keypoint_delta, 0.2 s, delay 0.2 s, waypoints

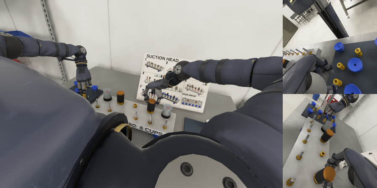R 82 373 500, 0 100 0, -78 0 63, 30, tips 13 23 124, 25 67 126, 6 69 125, -10 40 58, -21 40 52. L -314 430 644, 0 100 0, -36 0 93, 24, tips 15 -27 124, 23 -66 126, 6 -66 125, -10 -40 66, -21 -39 59. Base. Camera 489, 5 55 83, 100 -8 0

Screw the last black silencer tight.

R501500499479500501524500501t503519495i498487496m499489496r500501499l500501499 L500501500498499505501500496t500500500i500500499m500500500r500500500l501500499 B500500499
